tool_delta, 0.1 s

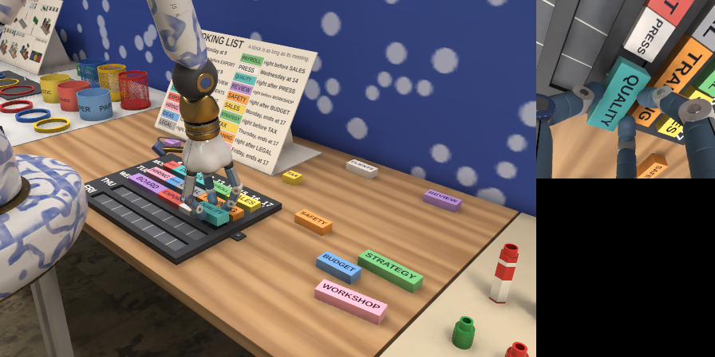R -97 465 833, 8 99 9, 68 -12 72, 31, tips 0 -31 147, 17 11 148, -17 11 147. Base. Camera 514, 0 44 90, 100 -1 0

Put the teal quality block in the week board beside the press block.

R500500502500500500485t500509497i500494499m499495499
